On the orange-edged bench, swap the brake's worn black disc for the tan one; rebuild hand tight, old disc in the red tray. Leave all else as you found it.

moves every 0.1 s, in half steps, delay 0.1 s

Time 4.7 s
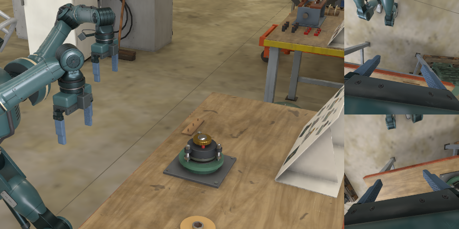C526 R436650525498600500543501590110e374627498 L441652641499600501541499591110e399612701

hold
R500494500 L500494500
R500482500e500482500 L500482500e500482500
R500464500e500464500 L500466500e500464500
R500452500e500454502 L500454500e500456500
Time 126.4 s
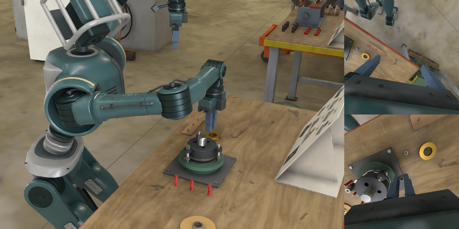C526 R536684598497600500564502577014e503625529 L505634686499600501503499600110e442594726

R524556527500604497500e510512536
R517554522502596499500e510516529
R510548515500582500500
R508542506500568500500
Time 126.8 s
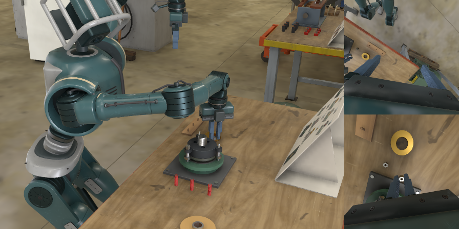C526 R541696604498600502599501512014e506628537 L505634686499600501503499600110e442594726

R504532502502550499500
R502522499502534499500
R499518498500518500500
R500516500
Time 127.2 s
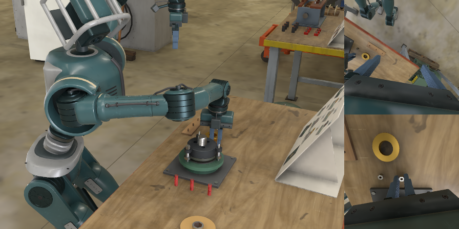C526 R541703604499600503597501477014e506632539 L505634686499600501503499600110e442594726

R500510500
hold
hold
hold
R500500500500500500515
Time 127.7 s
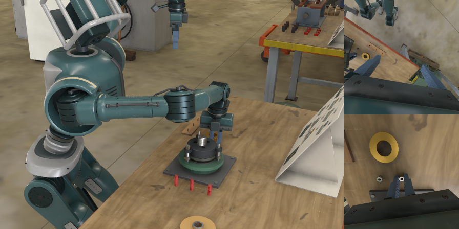C526 R541704604499600502597501477014e507632539 L505634686499600501503499600110e442594726

R500500500500500500510
hold
hold
R500486500500506500500
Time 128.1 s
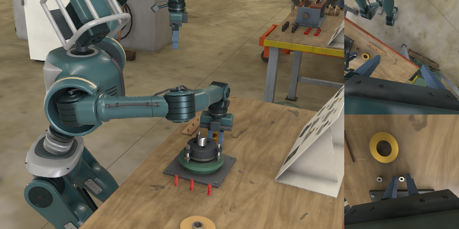C526 R541704604499600502597501477024e507632539 L505634686499600501503499600110e442594726

R500462500500516500500
R496438493500538500500
R488422484500572500500
R479418468500596500500
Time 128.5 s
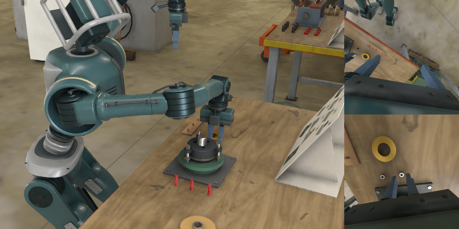C526 R541694603500600503590501456024e505625536 L505634686499600501503499600110e442594726

R470422451500608500500e470436451
R461432438498612501500e463438442
R452444428500614503500e455448431
R450458422501614502500e449456427
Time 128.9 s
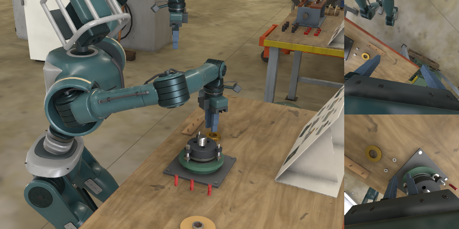C526 R533678591502600502529501404024e497612523 L505634686499600501503499600110e442594726

R450470422500614500500
R452484425498614501500
R455496425500614503500
R462508435500610503500
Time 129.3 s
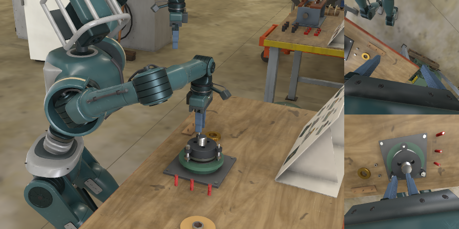C526 R522672574503600500446502416024e484606507 L505634686499600501503499600110e442594726

R469518453498602501500e462488466
R479522470498588501500e474488483
R485520483498574501500
R492522491500552500500
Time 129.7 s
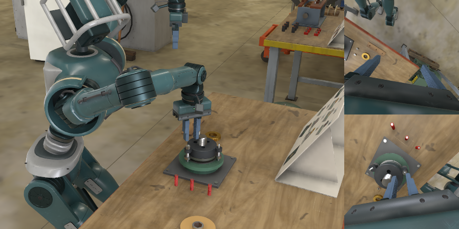C526 R516676565502600499404501473024e478604502 L505634686499600501503499600110e442594726

R497524497500526500500
R499524498
R498522501500502500500
R498518501
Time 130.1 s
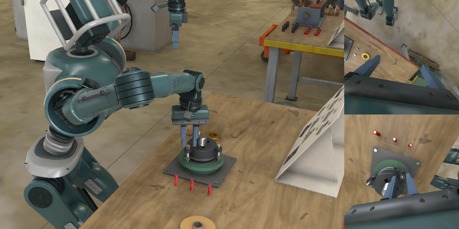C526 R515681564501600498400501491024e479606502 L505634686499600501503499600110e442594726

hold
hold
hold
R498498501
R496498501
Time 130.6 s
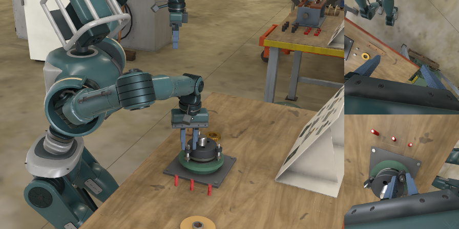C526 R515683565502600498400501492024e479606502 L505634686499600501503499600110e442594726

hold
hold
hold
R500500500500500500476
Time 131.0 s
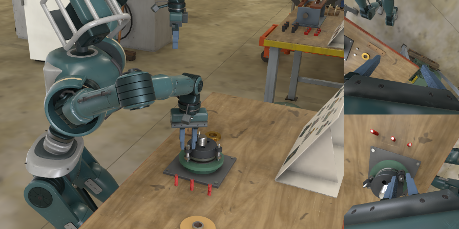C526 R514683565502600498400501492024e479606502 L505634686499600501503499600110e442594726

hold
hold
hold
R500500500500474500500
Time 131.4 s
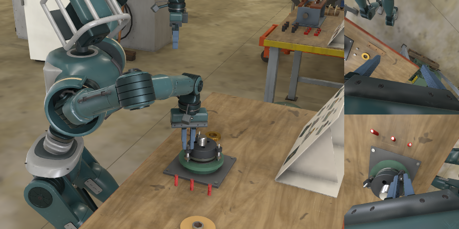C526 R514683565502600498400502492013e479606502 L505634686499600501503499600110e442594726

R502500499500428500500
R502500499500398500500e505516493
R502500499500390500500
R502500499500388500500
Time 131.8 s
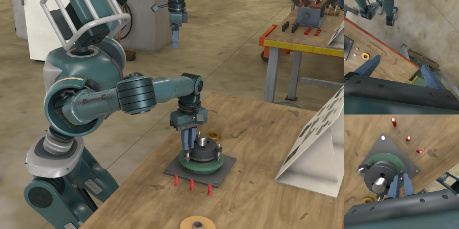C526 R514683565502600500427501431012e480609500 L505634686499600501503499600110e442594726

R502500499500386500500
R502500499500388500500e503514495
R502500499500388500500
R502500499500388500500
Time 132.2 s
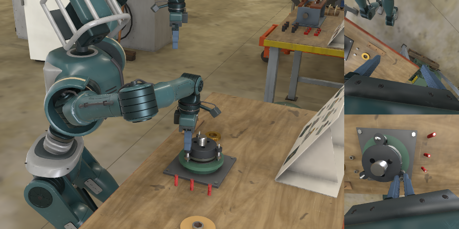C526 R515682564502600501505501400012e481613499 L505634686499600501503499600110e442594726

R502500499500388500500
R500500500500388500500e503512497
R500500500500388500500
R501500502500386500500
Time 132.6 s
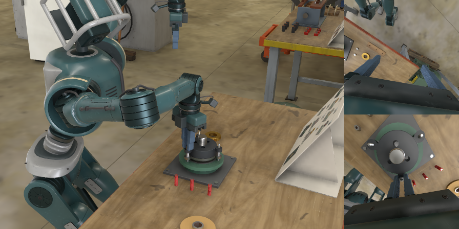C526 R515682564500600502571501430012e482616498 L505634686499600501503499600110e442594726

R500500503500386500500e504510499
R498500501500388500500
R498500501501388502500
R498500501501388502500e502512496
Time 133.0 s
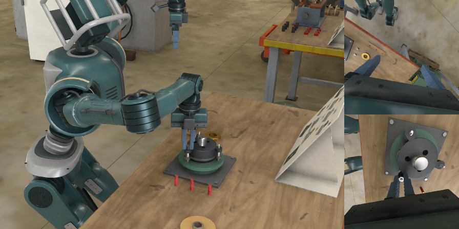C526 R515682565499600501600501508012e482619497 L505634686499600501503499600110e442594726

R498500501501386502500
R498500501501386502500
R498500501501388502500e500508497
R498500501500388500500
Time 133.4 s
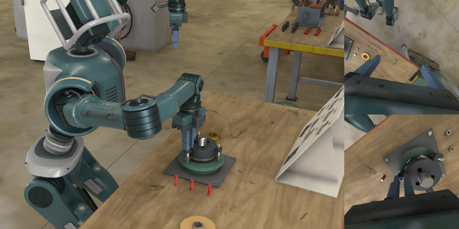C526 R515682565498600500550501587012e483622497 L505634686499600501503499600110e442594726

R498500501500388500500
R498500501500388500500
R497500500500386500500e502508499
R497498500500386500500
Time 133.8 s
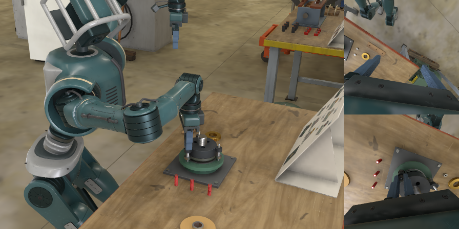C526 R515682565499600498467501594012e483625496 L505634686499600501503499600110e442594726

R497498500500388500500
R497498500498414501500
R497498500498458501500
hold
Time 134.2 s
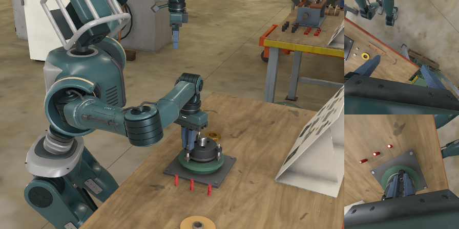C526 R515682565500600498420501560012e484627496 L505634686499600501503499600110e442594726

hold
R497498500500508500515
R497498500500518500512
R499498498500536500500e497492500
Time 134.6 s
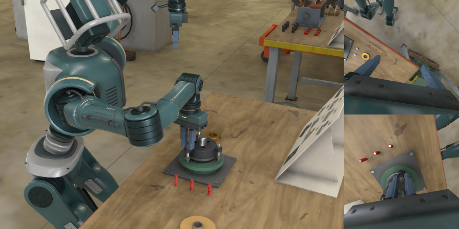C526 R514682565500600498422501563025e484627496 L505634686499600501503499600110e442594726

R502500499500558500500
R502500499500586500500
R500502500501606502500e497486503
R498502501501616502500
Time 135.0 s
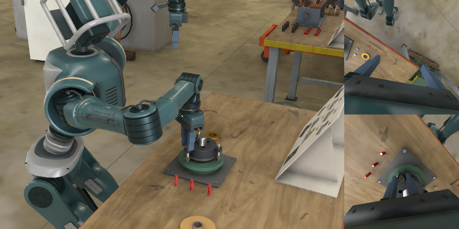C526 R514682565498600498472501596024e483625496 L505634686499600501503499600110e442594726

R500498500500618500500
R500500500500618500500
R500500500500618500500e497484503
R500500500500618500500
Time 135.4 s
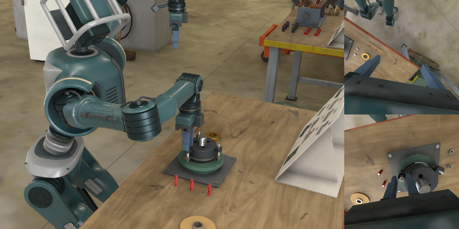C526 R515682565498600500549501587024e483623496 L505634686499600501503499600110e442594726

R500500500500618500500
R500500500500618500500e497486503
R500500500500618500500
R500500500500616500500
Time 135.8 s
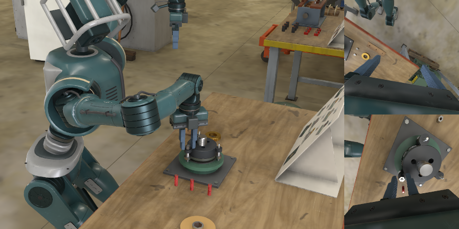C526 R515682565499600502600501505024e482619497 L505634686499600501503499600110e442594726

R500500500500616500500e497486503
R502500499500618500500
R502500499500618500500e495482504
R500500500500618500500
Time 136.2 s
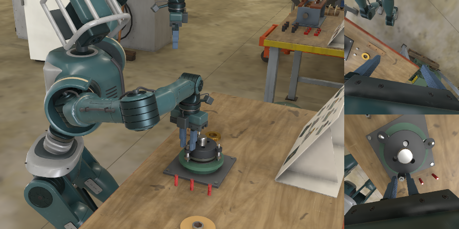C526 R515682564500600502574501433024e482617498 L505634686499600501503499600110e442594726

R500500500500618500500
R500500500500618500500e495480507
R500500500500618500500
R500498500500618500500
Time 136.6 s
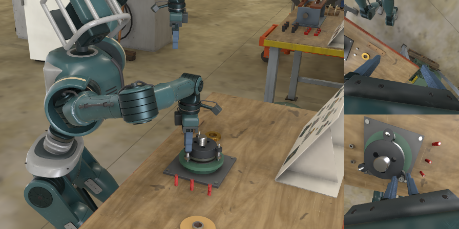C526 R515682564502600501494501400024e481613499 L505634686499600501503499600110e442594726

R498500501500616500500e497480508
R498500501500618500500
R498500501500610500500
R499500498498568501500
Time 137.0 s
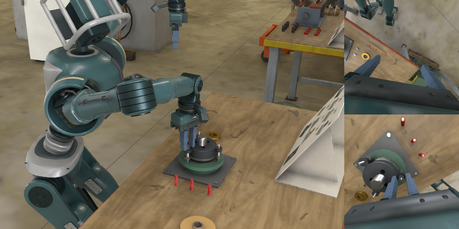C526 R514682564502600499413502450024e480608500 L505634686499600501503499600110e442594726

hold
hold
hold
R501500502502494499476
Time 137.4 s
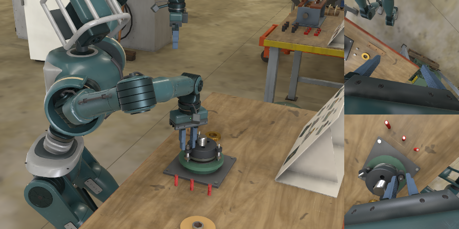C526 R514682564502600498409501459024e480608501 L505634686499600501503499600110e442594726

R503500503502484499500
R501500502500462500500
R501500502500440500500e503506500
R501500502500414500500
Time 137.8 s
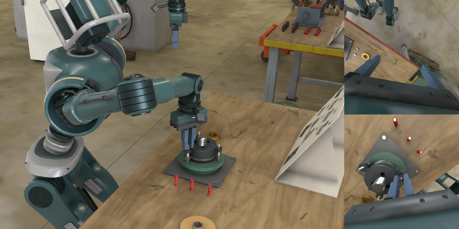C526 R514682565502600499424501435013e480609500 L505634686499600501503499600110e442594726

R501500502500392500500
R501500502500384500500e506518495
R501500502500382500500
R503502503500382500500
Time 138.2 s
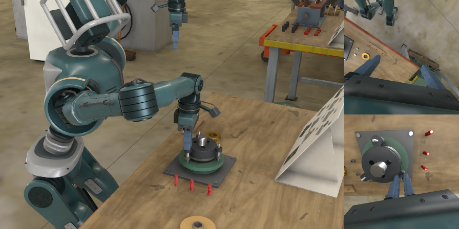C526 R515682564502600501498501400012e481613499 L505634686499600501503499600110e442594726

R503502503502382499500e505516496
R501500504503382500500
R501500504501382502500
R501500504503382500500e503514497
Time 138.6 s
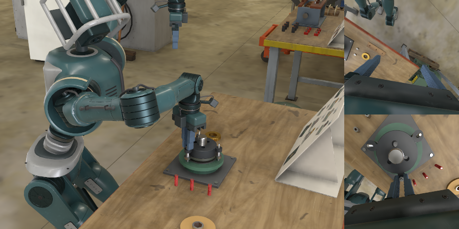C526 R515682564500600501577501436012e482617498 L505634686499600501503499600110e442594726

R501500504503382500500
R501500504502382499500
R501500504503382500500
R501500504503382500500e502510499
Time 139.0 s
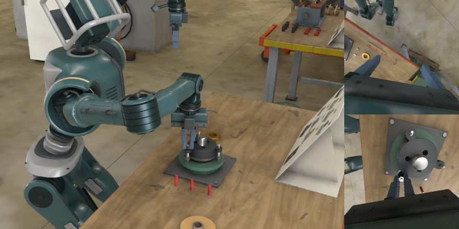C526 R515682565499600501600501509012e483619498 L505634686499600501503499600110e442594726

R501500504502382499500
R501500504500382500500
R500500503501382502500
R500500503501382502500e503508500
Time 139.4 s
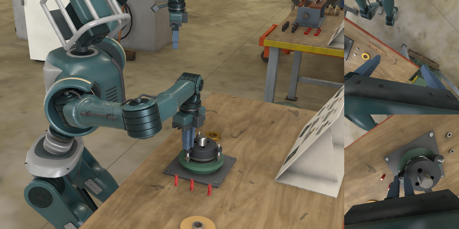C526 R515682565498600499555502584012e483622497 L505634686499600501503499600110e442594726

R500500503500382500500
R500500503502382499500
R500500503501382502500
R500500503500382500500e503510500
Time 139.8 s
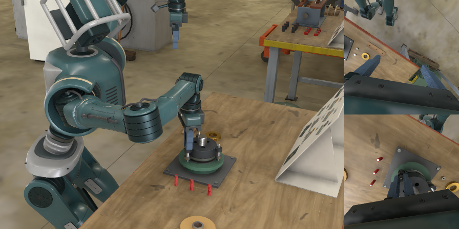C526 R515682565499600498469501595012e484625497 L505634686499600501503499600110e442594726

R500500503500390500500
R500500503500432500500
R500500503500476500500
hold
